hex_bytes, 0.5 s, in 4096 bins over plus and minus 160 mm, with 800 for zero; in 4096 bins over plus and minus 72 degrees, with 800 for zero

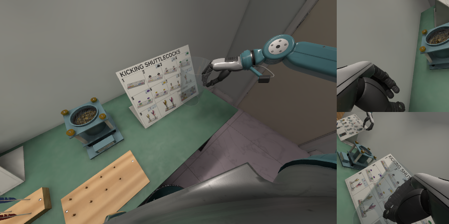R 165 308 387, -32 94 8, -89 -33 31, 0, tips 15 40 124, 21 53 125, 4 53 126. L -614 280 146, 0 100 0, -11 0 -99, 19, tips 15 -30 125, 21 -64 126, 4 -64 125. Base. Head -19 53. Camera 533, 0 80 60, 100 0 0

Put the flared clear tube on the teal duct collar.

9F4ABF7EF7F58117C5FFF800800800800800800800800800800800800800800800CBF800800800800800800800800800800800800800800
